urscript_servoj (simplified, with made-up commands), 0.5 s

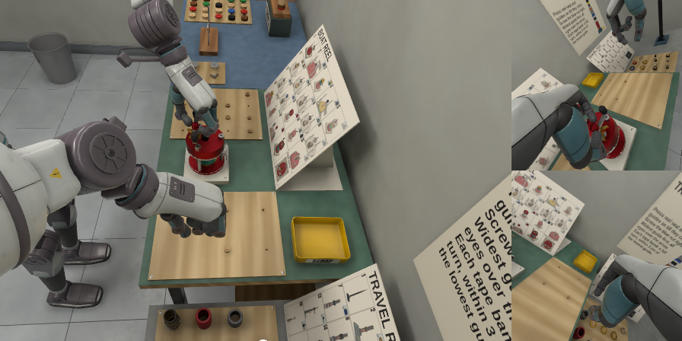R joints 109 68 -123 122 41 -52 76, 601 -315 189, 0 0 -100, 100 -1 0, 11, tips 22 36 153, 23 80 155, 9 55 92. L joints 95 38 -111 116 43 -47 62, 584 -5 142, -2 0 -100, -80 60 1, 11, tips 25 -36 133, 26 -80 135, 9 -54 91. Torso joints 559. Base. Camera 643 -603 728, 11 62 -78, 99 -7 8
right: servoj([1.9050, 1.1873, -2.1501, 2.1227, 0.7162, -0.9031, 1.3212])
right: rq_move(231)
right: set_thumb([0.022, 0.036, 0.153])
right: set_index([0.023, 0.080, 0.155])
right: set_middle([0.009, 0.055, 0.092])
left: servoj([1.6511, 0.6711, -1.9376, 2.0219, 0.7438, -0.8262, 1.0752])
left: rq_move(232)
left: set_thumb([0.025, -0.036, 0.133])
left: set_index([0.026, -0.080, 0.135])
left: set_middle([0.009, -0.054, 0.091])
set_torso([0.559])
set_base([0.000, 0.000, 0.0000])

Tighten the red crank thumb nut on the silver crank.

right: servoj([1.9068, 1.1880, -2.1493, 2.1236, 0.7164, -0.9041, 1.3208])
right: set_thumb([0.021, 0.035, 0.153])
left: servoj([1.4978, 0.5147, -1.7763, 2.0361, 0.6292, -1.5866, 1.9135])
left: rq_move(233)
left: set_thumb([0.025, -0.037, 0.133])
left: set_index([0.026, -0.079, 0.135])
left: set_middle([0.009, -0.054, 0.093])
set_base([0.000, 0.000, 0.0001])
